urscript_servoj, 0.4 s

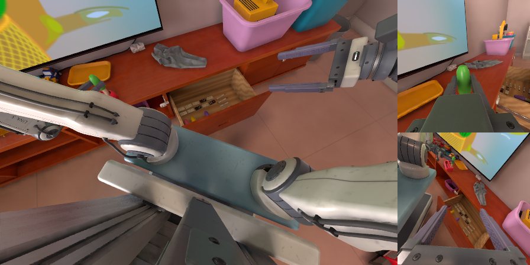R joints 23 -8 134 55 80 34, 539 -80 556, 13 82 -56, 96 4 28, 80. L joints 103 52 112 70 90 -165, 433 546 385, 99 -10 -9, -11 -99 0, 31. Torso joints 210. Camera 212 20 818, 34 13 -93, 35 -94 0
servoj([0.3947, -0.1404, 2.3373, 0.9603, 1.4039, 0.5853]) # right
rq_move(0) # right
servoj([1.7943, 0.9052, 1.9519, 1.2288, 1.5701, -2.8756]) # left
rq_move(157) # left
set_torso([0.210])

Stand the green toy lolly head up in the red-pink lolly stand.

servoj([1.7961, 0.9877, 1.9199, 1.2276, 1.5520, -2.9227]) # left
rq_move(191) # left
